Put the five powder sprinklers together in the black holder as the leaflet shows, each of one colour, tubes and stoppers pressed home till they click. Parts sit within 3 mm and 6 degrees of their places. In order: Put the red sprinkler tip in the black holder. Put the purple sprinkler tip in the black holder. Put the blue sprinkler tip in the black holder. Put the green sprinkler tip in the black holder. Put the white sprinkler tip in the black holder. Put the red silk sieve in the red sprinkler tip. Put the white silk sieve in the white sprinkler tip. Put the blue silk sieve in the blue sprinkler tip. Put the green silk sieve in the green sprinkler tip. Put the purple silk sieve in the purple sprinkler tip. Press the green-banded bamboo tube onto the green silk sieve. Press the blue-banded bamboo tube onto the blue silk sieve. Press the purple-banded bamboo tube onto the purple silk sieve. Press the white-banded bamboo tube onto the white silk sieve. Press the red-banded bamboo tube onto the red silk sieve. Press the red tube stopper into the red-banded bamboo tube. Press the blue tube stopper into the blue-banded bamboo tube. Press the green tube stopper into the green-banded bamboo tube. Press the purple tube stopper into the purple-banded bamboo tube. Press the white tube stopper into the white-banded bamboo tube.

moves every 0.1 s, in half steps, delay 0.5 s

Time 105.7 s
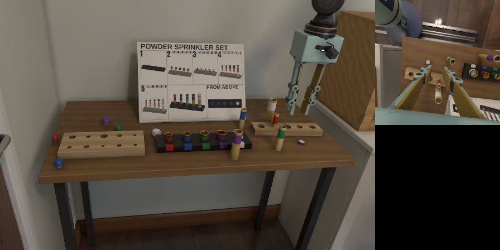C530 R604608484498600501402498482040e672432448

R500558500
R500532500
R500518500
hold
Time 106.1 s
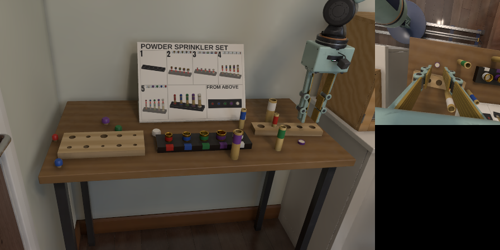C530 R611620485499600500402499482040e662437455

hold
hold
R499514498
R499526498
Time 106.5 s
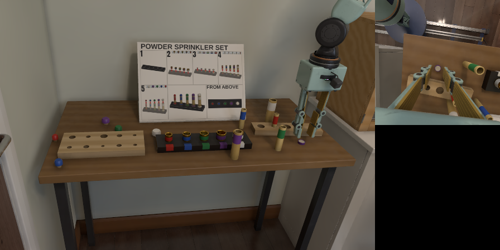C530 R611632485500600500402500482040e655441459

R499530498
R501520497
R499510498
hold
